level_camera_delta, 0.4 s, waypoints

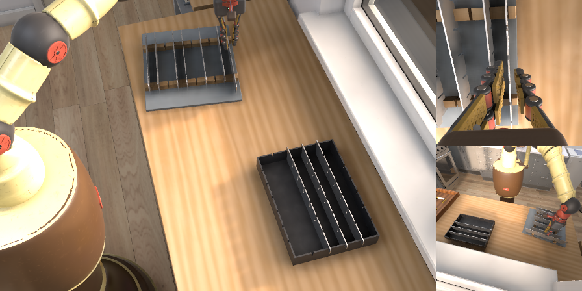R 2 1184 1262, 0 100 0, 99 0 12, 16. Base. Camera 1284, -2 81 58, 100 3 0

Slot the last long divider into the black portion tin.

R500534501 B500500500
